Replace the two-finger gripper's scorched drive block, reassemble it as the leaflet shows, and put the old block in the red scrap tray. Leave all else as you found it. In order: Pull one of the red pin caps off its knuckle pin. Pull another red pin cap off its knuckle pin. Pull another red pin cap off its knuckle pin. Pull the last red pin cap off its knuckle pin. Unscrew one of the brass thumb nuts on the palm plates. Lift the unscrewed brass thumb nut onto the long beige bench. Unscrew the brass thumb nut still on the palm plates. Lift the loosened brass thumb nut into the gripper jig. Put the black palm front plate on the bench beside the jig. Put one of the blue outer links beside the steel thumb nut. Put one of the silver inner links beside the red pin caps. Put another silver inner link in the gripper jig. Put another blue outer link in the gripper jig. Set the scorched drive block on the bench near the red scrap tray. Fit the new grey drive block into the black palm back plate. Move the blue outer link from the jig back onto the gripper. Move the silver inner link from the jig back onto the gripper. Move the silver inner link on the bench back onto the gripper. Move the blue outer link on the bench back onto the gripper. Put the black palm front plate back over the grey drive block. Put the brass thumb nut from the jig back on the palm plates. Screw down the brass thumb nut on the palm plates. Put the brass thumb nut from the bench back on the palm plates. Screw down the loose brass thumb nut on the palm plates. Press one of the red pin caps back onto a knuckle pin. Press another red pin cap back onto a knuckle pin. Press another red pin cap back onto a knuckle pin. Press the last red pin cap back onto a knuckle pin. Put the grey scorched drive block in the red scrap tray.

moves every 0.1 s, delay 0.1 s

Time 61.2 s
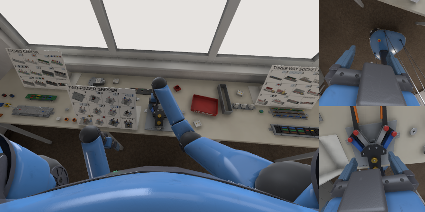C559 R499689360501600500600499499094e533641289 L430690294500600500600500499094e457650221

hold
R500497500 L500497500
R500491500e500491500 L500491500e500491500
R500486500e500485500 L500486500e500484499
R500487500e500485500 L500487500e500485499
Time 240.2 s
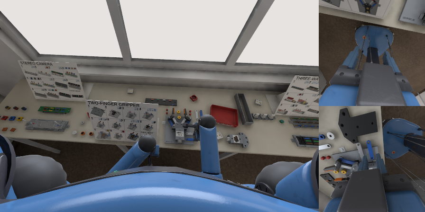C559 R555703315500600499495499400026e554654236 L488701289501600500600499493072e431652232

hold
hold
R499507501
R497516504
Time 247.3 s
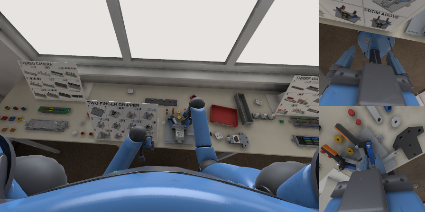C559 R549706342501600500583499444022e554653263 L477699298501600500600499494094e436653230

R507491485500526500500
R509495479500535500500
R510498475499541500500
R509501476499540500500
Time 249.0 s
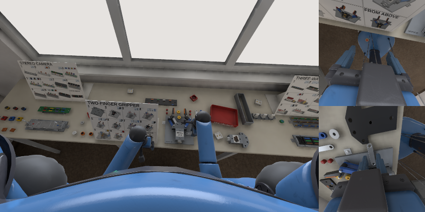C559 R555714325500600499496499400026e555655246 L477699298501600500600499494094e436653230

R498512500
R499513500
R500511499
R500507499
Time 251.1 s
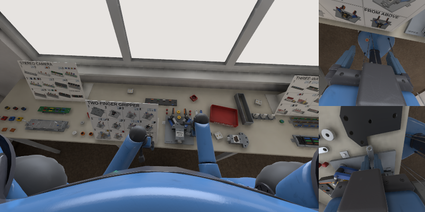C559 R554720325500600499496499400015e555655246 L477699298501600500600499494094e436653230

R501476500
R500472500
R499475501500498500500
R498480503500496500500
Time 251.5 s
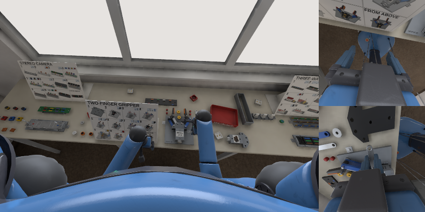C559 R555709325500600499496499400015e555655246 L477699298501600500600499494094e436653230

R496484507500492500500
R494488511500487500500
R491492517500480500500
R487495522499473500500
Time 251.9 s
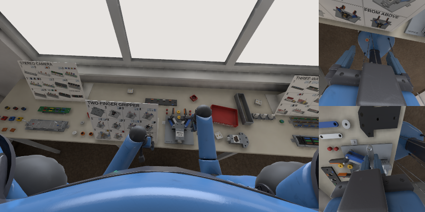C559 R553703329500600500512500401015e554655249 L477699298501600500600499494094e436653230

R485497525500467500500
R485498527500463500500
R486500525500466500500
R488503521500471500500
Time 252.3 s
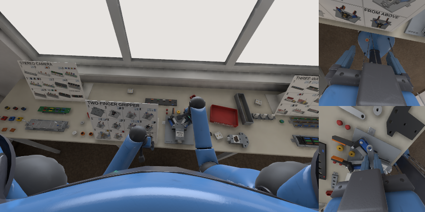C559 R546702340501600499560499420015e553654261 L477699298501600500600499494094e436653230

R491506517501478500500
R493508513501484501500
R495509507500489501500
R498507503500494500500
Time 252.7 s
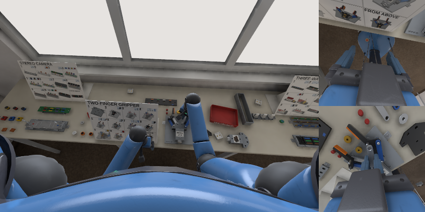C559 R542705347500600499582499442015e552652268 L477699298501600500600499494094e436653230

R499504500500497500500
hold
hold
hold
hold
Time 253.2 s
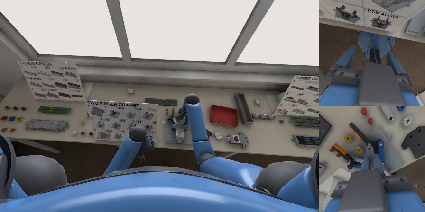C559 R542707347500600499584499446015e552652269 L477699298501600500600499494094e436653230

R501501500
R501502500501499499500
R500503500
R500504500500500500500
R500505500
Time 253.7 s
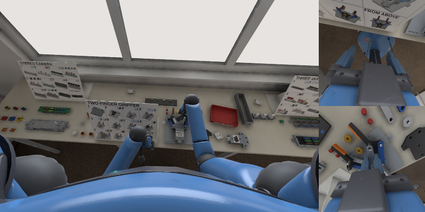C559 R542708347501600500584499446015e552652268 L477699298501600500600499494094e436653230

R500506500
R500506500
R500506499
R500505499
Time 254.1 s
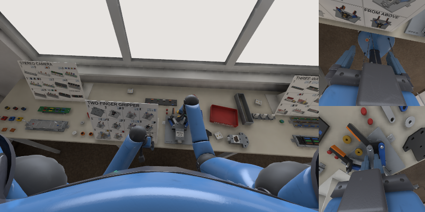C559 R542710347501600500584499446015e552652269 L477699298501600500600499494094e436653230

R500504500
R500503500
hold
hold
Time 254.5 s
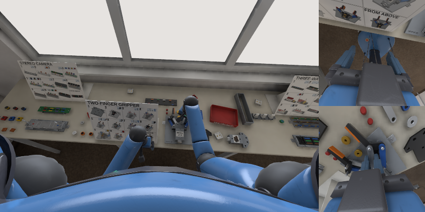C559 R542712348501600500584499446015e552652269 L477699298501600500600499494094e436653230

R500500500500500500515
R500500500500500500507
R500499500
hold
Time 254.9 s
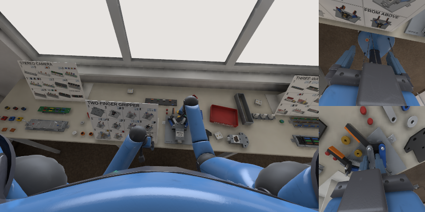C559 R542712348501600500584499446029e552652269 L477699298501600500600499494094e436653230

hold
hold
R500500500
hold
hold
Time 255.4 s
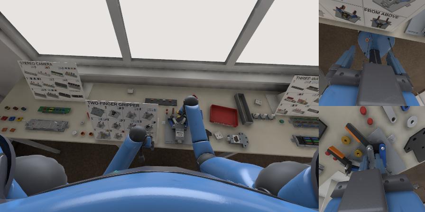C559 R542712348501600500584499446022e552652269 L477699298501600500600499494094e436653230

R500491500
R500483500500500500504
R502482500500498500500
R506484502500496500500
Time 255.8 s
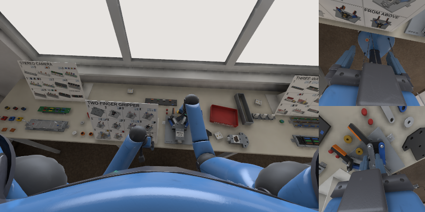C559 R542707348501600500585499447022e552652269 L477699298501600500600499494094e436653230

R512487507500494500500
R519491511500491500500
R529495516500485500500
R537498519500480500500
